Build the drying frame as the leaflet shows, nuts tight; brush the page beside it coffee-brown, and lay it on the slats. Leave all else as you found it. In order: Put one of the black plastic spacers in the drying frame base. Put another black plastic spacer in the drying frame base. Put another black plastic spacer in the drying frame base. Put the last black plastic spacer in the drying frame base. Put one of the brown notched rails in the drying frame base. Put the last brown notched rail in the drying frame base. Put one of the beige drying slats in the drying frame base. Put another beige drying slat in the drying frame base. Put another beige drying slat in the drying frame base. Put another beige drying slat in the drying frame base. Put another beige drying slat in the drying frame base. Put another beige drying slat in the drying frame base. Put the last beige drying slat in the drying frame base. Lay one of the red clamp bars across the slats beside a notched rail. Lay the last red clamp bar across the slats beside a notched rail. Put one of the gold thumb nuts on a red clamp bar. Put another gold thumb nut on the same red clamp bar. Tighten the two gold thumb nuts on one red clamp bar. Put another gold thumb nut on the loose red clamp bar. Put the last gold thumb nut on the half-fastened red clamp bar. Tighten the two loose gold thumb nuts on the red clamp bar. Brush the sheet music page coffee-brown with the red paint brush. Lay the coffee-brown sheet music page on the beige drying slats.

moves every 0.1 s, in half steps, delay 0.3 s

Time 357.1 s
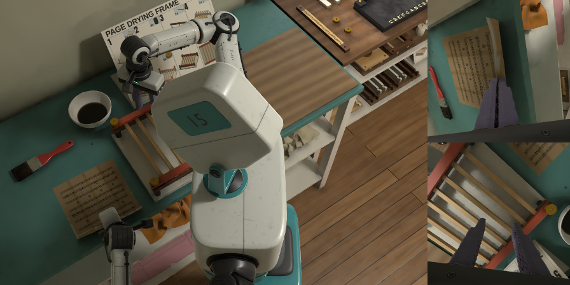C557 R443810482500600500409500542046e502765524 L415847407469579553540561432002e446809297

L491428532
L491418528
L494410524
L496406521
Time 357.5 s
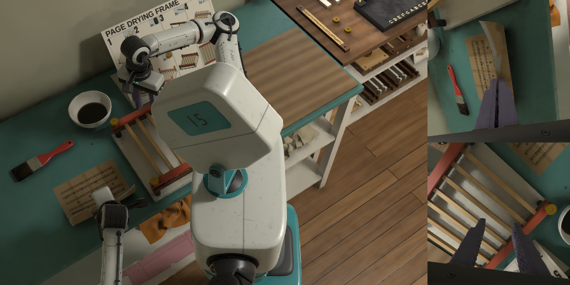C557 R443810482500600500409500542046e502765524 L412833415469579553540561432002e438803307

L495406518
L495408516500506500500
L496410514500514500500
L496412514502524501500
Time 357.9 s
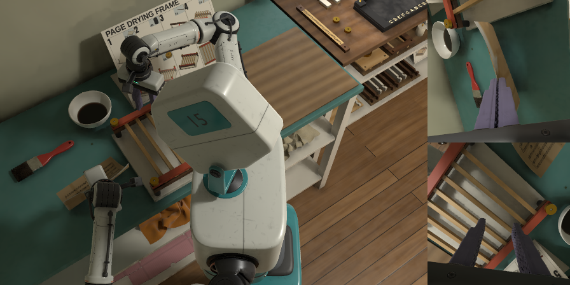C557 R443810482500600500409500542046e502765524 L411813420469579553540561432002e432792315

L496414514502532501500
L497416515500536500500
L497416515500536500500
L495418516502534501500
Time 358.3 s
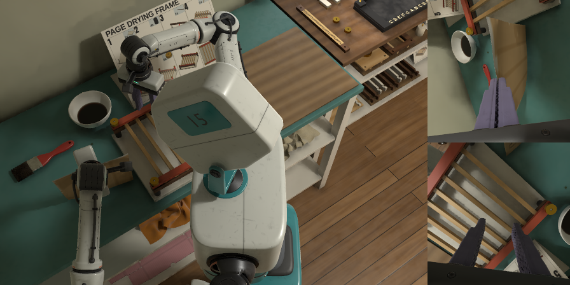C557 R443810482500600500409500542046e502765524 L410794423476579557530561427002e429781320

L494420513502534501500
L497432512500530500500
L498444511500524500500
L498462506502516501500
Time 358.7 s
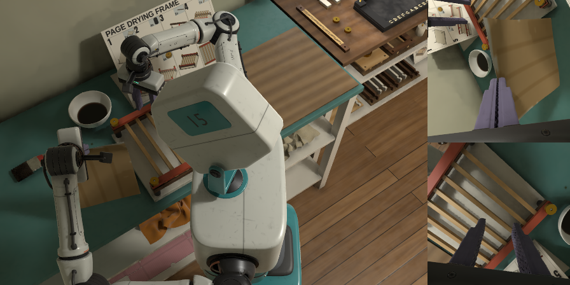C557 R443810482500600500409500542046e502765524 L409775427492579561510562422002e428770326

L498478503502508501500
R500500500 L499490502502504501500
hold
L500500500
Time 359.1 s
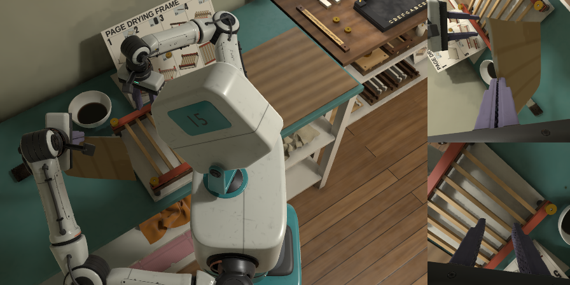C557 R443810482500600500409500542046e502765524 L409765428502579562497562421002e428761333

hold
hold
hold
hold
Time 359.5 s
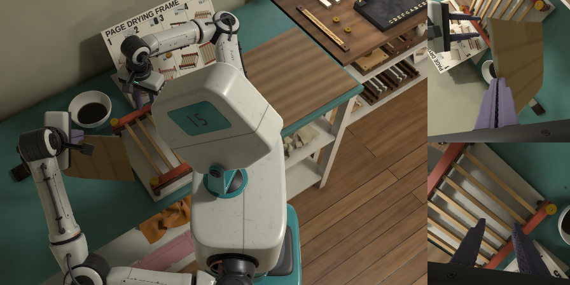C557 R443810482500600500409500542046e502765524 L409764429503578562496562422002e429760334

hold
hold
hold
B500500497
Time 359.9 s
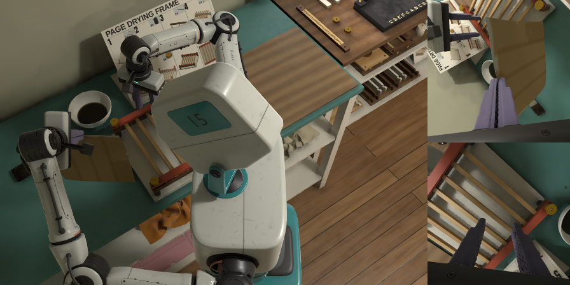C557 R443810482500600500409500542046e502765524 L409764429503578562496562422002e429760334

B500500491
B500500481
B500500470
R502500501 L501500503 B500500460
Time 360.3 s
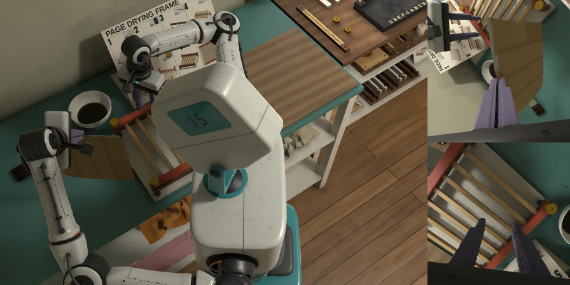C557 R444810483500600500409500542046e503765524 L409764429503578562496562422002e428760334

B500500452
R502500501 L502500501 B500500444
R502500501 L502500501 B500500437
B500500432
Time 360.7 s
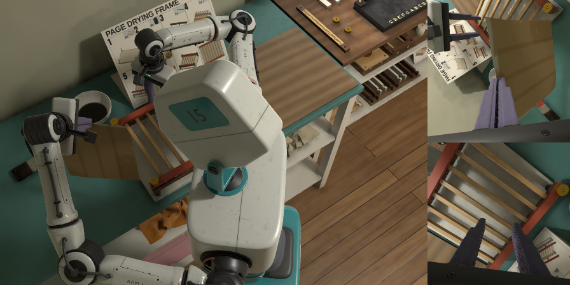C557 R454810490500600500414500551046e514765525 L414764440509578561488562423002e424760342

B500500427
B500500423
B500500421
R502500501 B500500420
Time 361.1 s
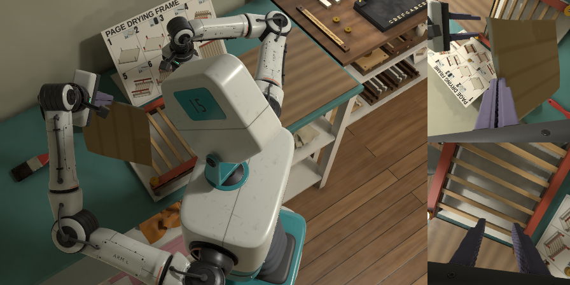C557 R476810501500600500426500567046e540765523 L427764460521578558473562426002e418760361

B500500420
B500500422
B500500426
B500500431
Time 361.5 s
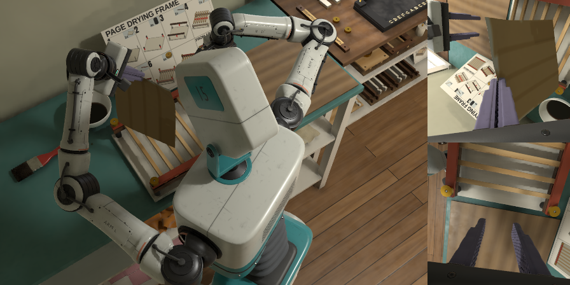C557 R505810508500600500444500583046e573765514 L447764480534578552456562435002e415760386

R498500499 B500500436
B500500442
B500500450
B500500459
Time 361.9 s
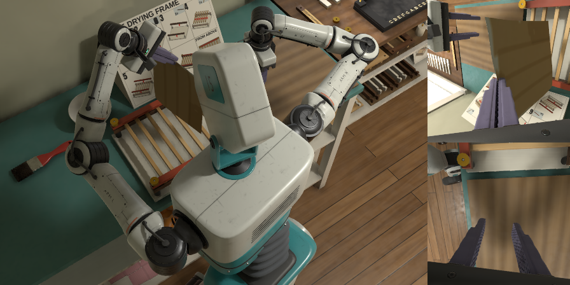C557 R532810509500600500463500593046e600765499 L470764494545579543443562446002e418760409

B500500469
R497500501 L498500499 B500500479
B500500489
L496500499
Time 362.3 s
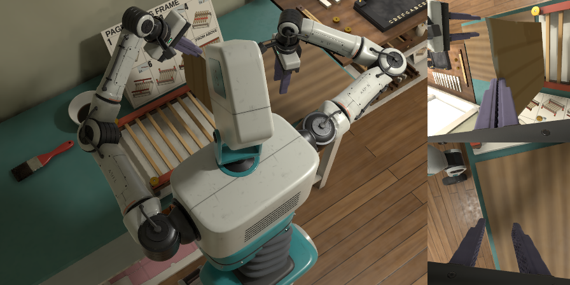C557 R550810505500600500477500597046e617765485 L486764500550579536436562455002e423760425

hold
hold
L500500500499500502500
hold
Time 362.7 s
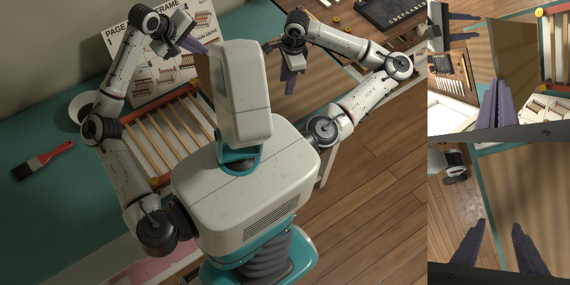C557 R553810505500600500480500598046e621765482 L489764501552578535435562457002e424760429

hold
hold
hold
hold
